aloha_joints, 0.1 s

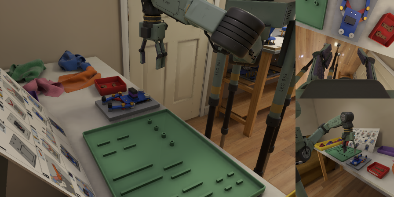R joints -17 108 66 123 62 99 68, 457 -271 163, 0 -1 -100, 1 -100 1, 75. Torso joints 590. Camera 1118 265 436, -68 -57 -45, -64 76 1
[-0.302, 1.880, 1.143, 2.140, 1.077, 1.730, 1.186, 0.62, 0.590]

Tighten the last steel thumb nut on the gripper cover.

[-0.298, 1.878, 1.149, 2.138, 1.078, 1.730, 1.187, 0.70, 0.590]
